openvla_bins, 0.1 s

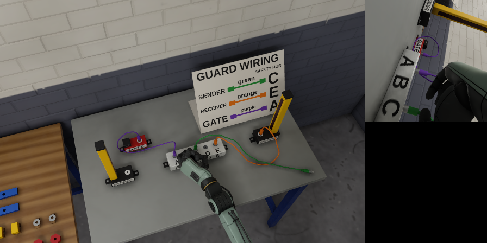R 49 128 1442, 14 -65 75, -96 -27 -6, 11, tips 22 35 128, 24 78 130, 8 53 88, -13 49 79. Base. Camera 1376, -1 -53 -85

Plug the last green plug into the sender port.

132 129 123 127 127 131 25 128 128 128 128 128 128 128 128 128 128 128 128 128 128 128
